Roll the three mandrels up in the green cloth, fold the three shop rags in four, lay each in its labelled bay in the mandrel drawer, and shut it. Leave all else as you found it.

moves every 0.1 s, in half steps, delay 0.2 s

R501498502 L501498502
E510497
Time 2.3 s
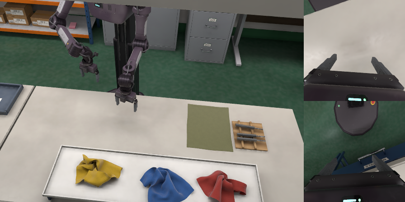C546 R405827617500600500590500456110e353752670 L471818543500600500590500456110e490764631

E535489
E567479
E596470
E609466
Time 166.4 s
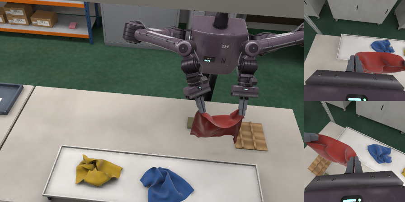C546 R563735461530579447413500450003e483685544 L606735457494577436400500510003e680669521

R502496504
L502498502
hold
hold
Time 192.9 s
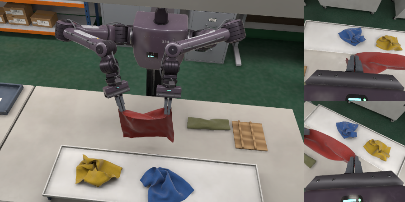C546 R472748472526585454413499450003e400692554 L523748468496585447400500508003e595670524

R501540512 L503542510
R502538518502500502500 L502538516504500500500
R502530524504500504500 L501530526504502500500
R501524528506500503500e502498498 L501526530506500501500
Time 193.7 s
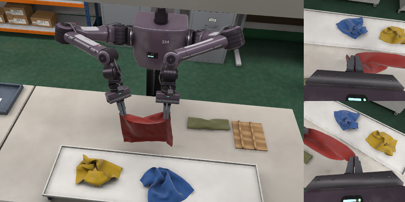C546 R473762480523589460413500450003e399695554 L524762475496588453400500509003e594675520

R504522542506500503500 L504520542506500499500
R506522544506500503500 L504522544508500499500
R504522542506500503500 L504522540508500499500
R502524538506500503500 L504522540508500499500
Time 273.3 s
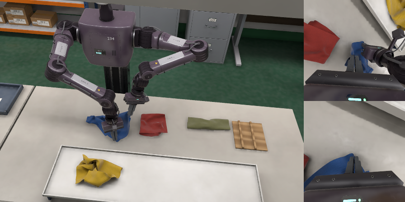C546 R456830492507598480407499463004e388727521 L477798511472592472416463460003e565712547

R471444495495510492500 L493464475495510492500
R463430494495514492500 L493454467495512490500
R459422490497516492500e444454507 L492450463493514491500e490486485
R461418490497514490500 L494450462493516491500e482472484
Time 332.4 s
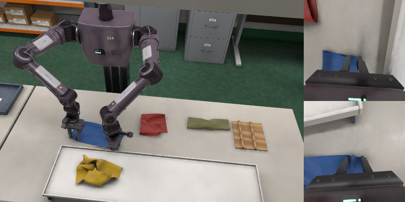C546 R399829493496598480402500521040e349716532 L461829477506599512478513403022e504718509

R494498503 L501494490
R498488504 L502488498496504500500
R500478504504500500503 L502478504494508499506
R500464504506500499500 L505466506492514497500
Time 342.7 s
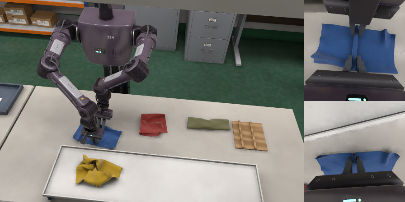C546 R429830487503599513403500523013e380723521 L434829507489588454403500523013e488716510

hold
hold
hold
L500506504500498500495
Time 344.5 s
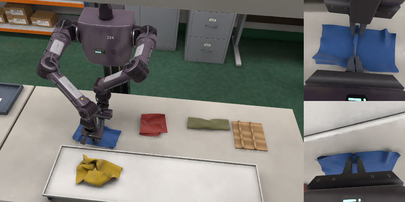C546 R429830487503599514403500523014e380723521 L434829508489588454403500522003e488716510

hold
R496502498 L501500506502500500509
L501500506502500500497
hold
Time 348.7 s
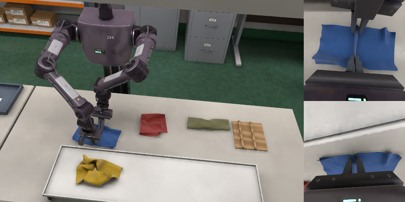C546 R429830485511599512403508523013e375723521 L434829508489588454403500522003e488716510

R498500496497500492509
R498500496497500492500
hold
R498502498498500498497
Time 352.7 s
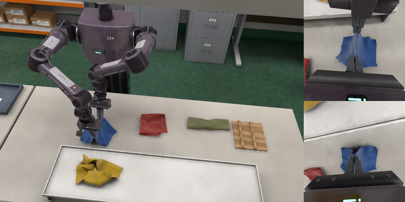C546 R431807485512599512403509521004e370710523 L436806508498588452403509521003e488701512

R518444500497498494500 L515450505499496494500e493428529
R526452499497498494500 L522456504499498494500e508448521
R536462498499496494500 L532462503499498494500e512454519
R548474495497496492500 L542472502499494492500e508456521
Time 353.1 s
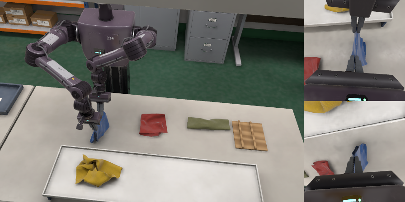C546 R436794485517598511403514519004e370705524 L440794508503587451403514519003e486686518

R556484495497496490500 L550482499499494490500e512470515
R560488494497494488500 L556490498499496488500e521484506
R564492494497494488500 L560494498499494488500e524492502
R566498494497496490500 L562496500499494490500e526494499
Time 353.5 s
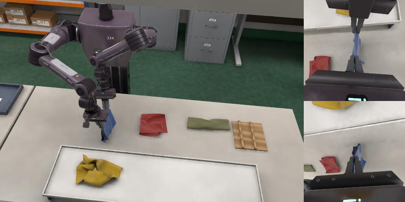C546 R448792484523597511403522515004e375705523 L451791507511586451404522515003e489679521

R566498494497496490500 L564496498499494490500
R566498494497496490500 L564498498499494490500
R564498496497496490500 L562500498499496490500
R564498496497498490500 L562502500499498490500
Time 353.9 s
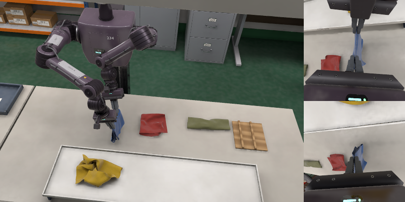C546 R462792483529595512405528511004e384707521 L465790506520585450405528511003e495678521

R562500496497498492500 L564502500499496492500
R558502496497498492500 L560502500499496492500
R548502497497498494500 L548504501501498492500
R534500499497498494500 L532504501499498494500e514498503
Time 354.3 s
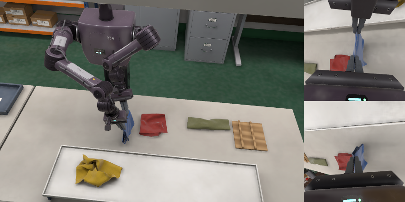C546 R476793482535593512406534509004e393710521 L478791505525583450406534509003e502677521

R514498499 L516500502e506498501
Le504500500
hold
hold
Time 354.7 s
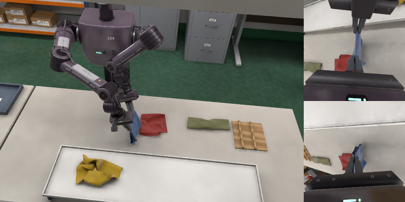C546 R479793481536592512407536508004e397711521 L481791505527582450407536508003e503677522

hold
R498498500
hold
hold
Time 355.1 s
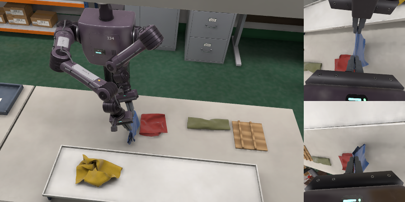C546 R479793481536592512407536508004e397711521 L481791505527582450407536508003e503677522

L498500504
hold
hold
hold
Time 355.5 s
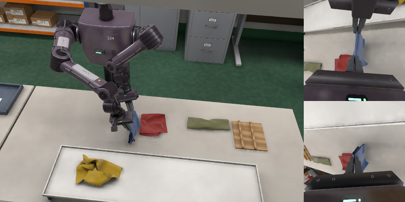C546 R479793481536592512407536508004e397711521 L481791505527582450407536508003e503677521

hold
hold
hold
hold
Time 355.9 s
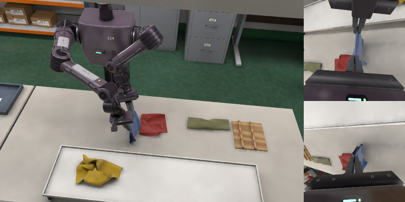C546 R479793481536592512407536508004e397711521 L481791505527582450407536508003e503677521

hold
hold
hold
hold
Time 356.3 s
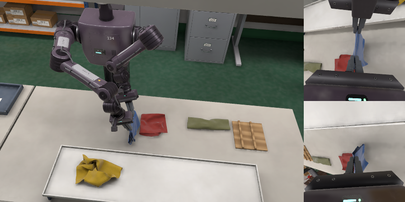C546 R479793481536592512407536508004e397711521 L481791505527582450407536508003e503677521

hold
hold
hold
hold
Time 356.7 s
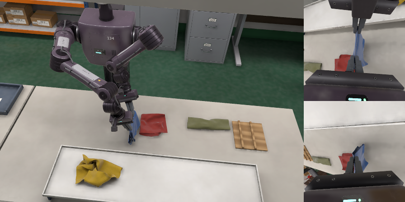C546 R479793481536592512407536508004e397711521 L481791505527582450407536508003e503677521

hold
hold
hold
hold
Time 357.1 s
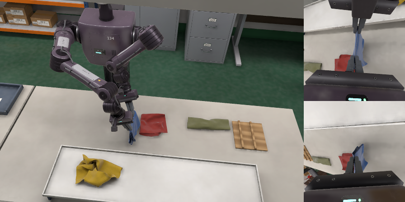C546 R479793481536592512407536508004e397711521 L481791505527582450407536508003e503677521

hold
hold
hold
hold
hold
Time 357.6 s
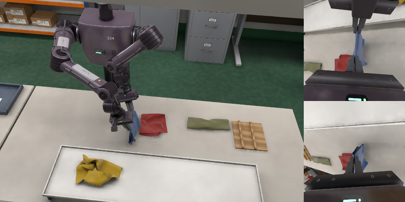C546 R479793481536592512407536508004e397711521 L481791505527582450407536508003e503677521

R499504494 L502508498
R501514490 L503516490
R496522484 L497524486
R490526483 L489530487
R479522488 L477524492
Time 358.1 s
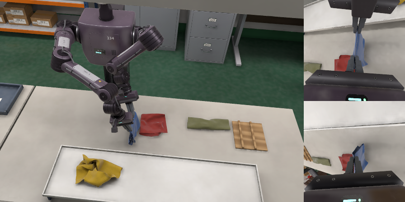C546 R480796479536592511407536508004e399713521 L482795503527582450407536508003e503680520

R465516495 L466516499502500498500
R456510500498500498500 L456512504
R452510501 L450512505500500498500
R450514501 L450514505
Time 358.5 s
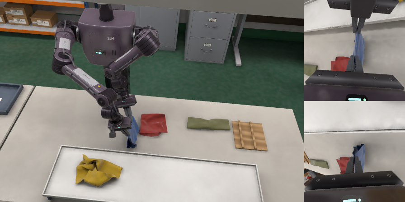C546 R474800477537592511407536508004e394715520 L475799501528582451407536508003e496684517

R452518503500502498500 L454518506
R456520502 L458522506
R460522502 L460524506
R460524502 L463526508e458524500
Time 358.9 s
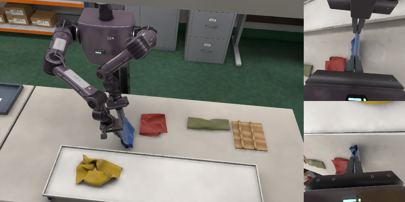C546 R463804478538592511408537509004e385717520 L466803501529582450408537508003e486689516

R460526504 L463528508
R462526504498500500500 L463530508
R464526506 L462532506
R466528505 L464532506
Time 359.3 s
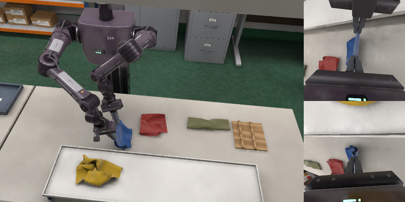C546 R455810478538592511407537508004e378719521 L458809502529582450408537508003e477695516

R468532505 L466534505
R468534505500500498500 L468536505500500498500
R468538505 L468540505e474550501
R470540505498500498500 L468540505e484558498
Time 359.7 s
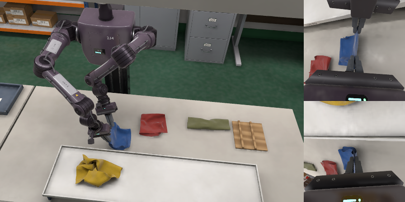C546 R449817479538592511408537508004e373723522 L451816502529582451408537508003e470703517

R472538505498500498500 L474536503e484550502
R480530504e496512502 L480530504500500498500e486540503
R484518502 L486520503e494532501
R494508503 L494510503
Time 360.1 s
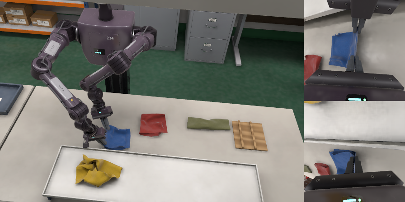C546 R442826480539591510408539508004e370727523 L444825503530582451408539508003e466713518

hold
hold
hold
hold
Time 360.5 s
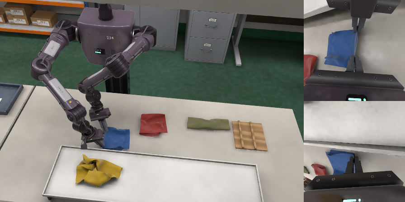C546 R441827480539591510408539508004e370727523 L443827503531581451408539508003e465716518

hold
R500500502
L504498502
hold
R502500502
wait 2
R502500502500500500514 L502500502500500500515
R502500502500500500505 L502500502500500500506
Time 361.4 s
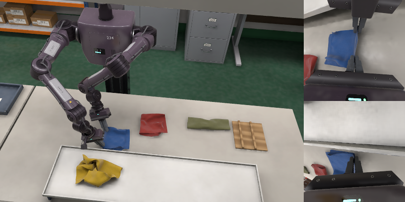C546 R441827480540591511408539508004e370727523 L443827503531581450408539508003e466715518

hold
hold
hold
hold
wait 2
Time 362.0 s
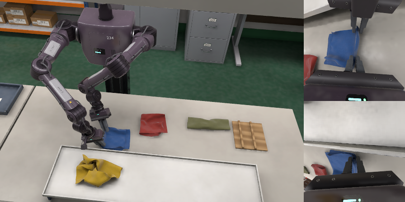C546 R441828479539591511408539508008e370727523 L443827503531581451408539508008e466715518

R500498502500500500505 L500498502500500500505
R498500502 L498500502
R496500502500500500510 L496500502500500500510
R494500505 L496502504
R496500504 L494502505
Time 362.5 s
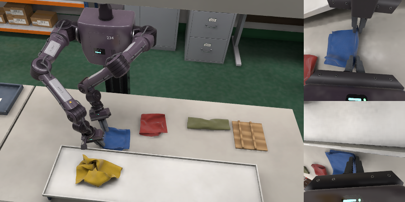C546 R440828480540591511408539508011e369727523 L443827503531581451408539508018e465716518

R496500502 L496500502
R492498503 L494498503498500502500
R488494503500500502500 L488496503
R482488504501500506503 L482488504500500504505
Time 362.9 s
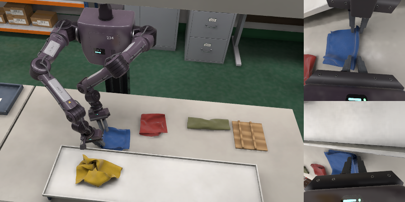C546 R439828480540591511408539508018e368727523 L442827503531581451408539508018e464716518

R477480506501500508500 L476480504501500508500
R478472506501500508505 L476474504501500508500
R484470504499500508500 L482472504501500508500
R488470503501500508500 L486470503501500508507
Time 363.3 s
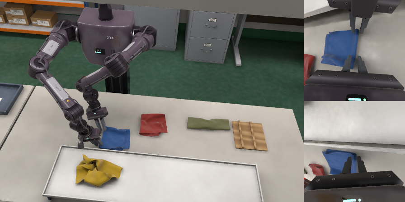C546 R435825480536593511407535508023e366723524 L437824504527583451407535508018e464714518

R488466503501500508500 L486466503501500508500
R492468505501500508503 L488468503501500508500
R492478505501500506500 L492474503501500506500
R496486504 L496484502
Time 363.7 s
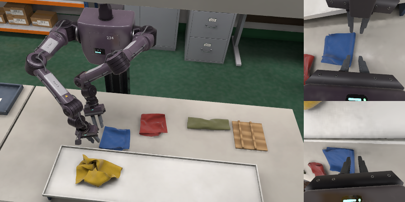C546 R432818481530595511405530508026e365718524 L433817504522584451405530508025e467709517

R498494502500500502500
hold
hold
hold
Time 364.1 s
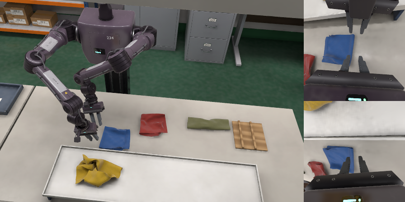C546 R431816481528595511404527508026e365717524 L432815504521585452404528508025e468708517

hold
hold
R502498504
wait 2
R502498502
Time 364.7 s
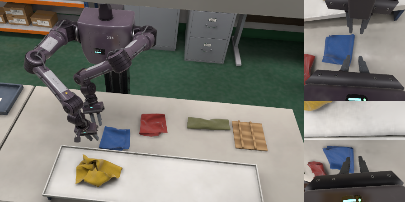C546 R431816481528595511404527508026e365717524 L432815504521585452404528508025e468708517

hold
R500496502500500500504 L502496500498500502503
R486488497496500502500 L509484489498502502500
R469476493492500505503 L516470474498502502506
R448464485488498505500 L524454459496504502500
R432456481487498507500 L529440447496504504510
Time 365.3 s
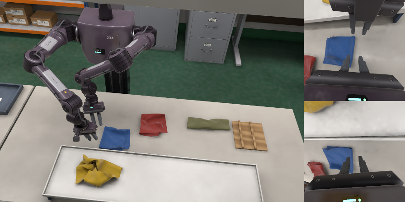C546 R427813480527596509404526508030e362715525 L434812501519585450404527509025e471705516

R423450477485500508500 L531438443496504504500
R423450477483500508504 L530442439496504502500
R423452475483498510500 L522450434494506503500
R427452475485498510500e472464525 L513458426494508501500e537472504
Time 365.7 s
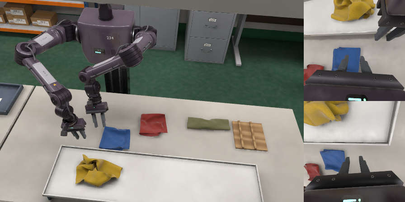C546 R409802474521598496402521504029e351707531 L440797486515583447404525511035e485695514

R435458472481498508500 L502468419494508499500
R443466467475498509500 L496476414492508499500
R448474461473498509500 L491480410492508499500
R452476457473498509500 L493480408492508499500
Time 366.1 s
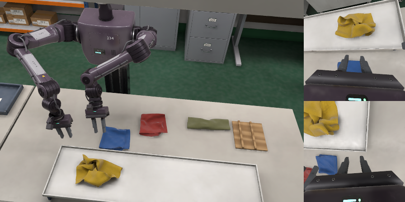C546 R394793467515597480401515499034e344701538 L440791468512580442405526516035e490691515

R457478454471498509500 L493488410492508499500
R463482451471498509500 L491498412494508501500
R471490447471498509500 L485510413494508501500e490548485
R478498440469498507500 L483520413492508499500e488568483
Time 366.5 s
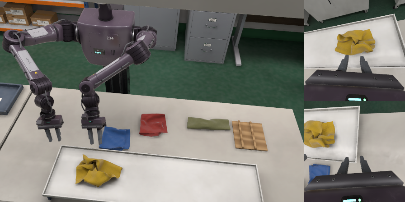C546 R385790456509591460400508495034e339700542 L438790447509578438406528520035e490693514

R490506435469498507500 L482524417492508499500e479570488
R496510436471498507500e514520481 L482522421492506499500e473568493
R501506450476496504500e514514483 L486518437494506501500e472556497
R501502468482498504500 L492516457494504501500e474544501
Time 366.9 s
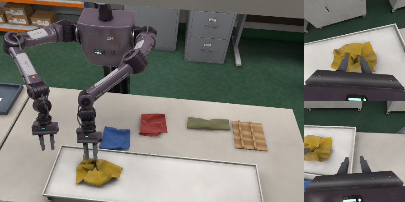C546 R382791443506582443400502492034e339703540 L434794430508574434408530523035e486707511

R503500488490500501500 L494506480e482526504
R504496498
hold
hold
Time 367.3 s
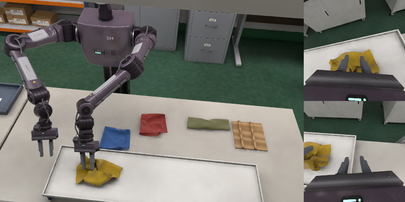C546 R382792438506577436400500491034e340704539 L433796424507573432408531524035e483712511

hold
hold
L502506502
L500512500
L498518498e490532503
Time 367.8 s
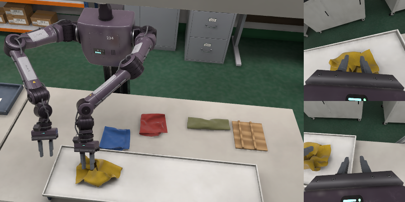C546 R382792438506577436400500491034e340704539 L432797424507573432408531524035e482712511

L500522496e492540501
L500524496e488538503
L498524496500500500503e484534504
L498524498
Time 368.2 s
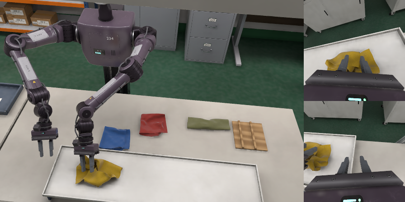C546 R382792438506577436400500491034e340704539 L431802422507573432408531524035e481718512

L498524498
L498516498
L500512502500500500496
L502506502
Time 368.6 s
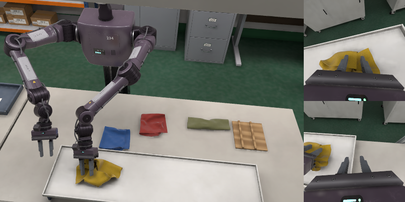C546 R382792438506577436400500491034e340704539 L430807421507573432408531524038e478723513

hold
L502498504500500500506
hold
hold
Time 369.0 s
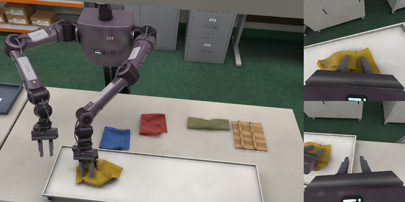C546 R382792438506577436400500491034e340704539 L430808421507573432408531524034e477724513

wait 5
L505496506
hold
hold
L504498504
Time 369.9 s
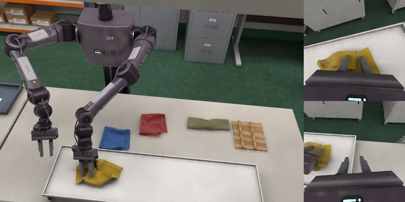C546 R382792438506577436400500491034e340704539 L430808421507573432408531524034e478724513

hold
L502498504500500502495
hold
hold
L504498502500500500505
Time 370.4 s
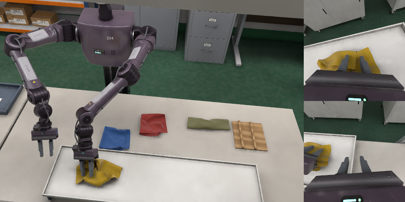C546 R382792438506577436400500491034e340704539 L430808421506573432408530524033e478724513

L504498502500500500495
L504498504
L506496503498500500489
L510496501
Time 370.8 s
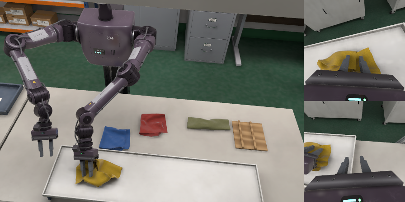C546 R382792438506577436400500491034e340704539 L430808421506573432408531524029e478724513

L510496501500500500490
L510496501
L508496503500500500490
L508496503500500500491
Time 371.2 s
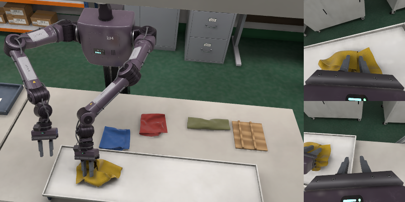C546 R382792438506577436400500491034e340704539 L432808421507573432408531524019e479723512

L506498501500500500487
L506498501
L508498501500500500481
L508498501
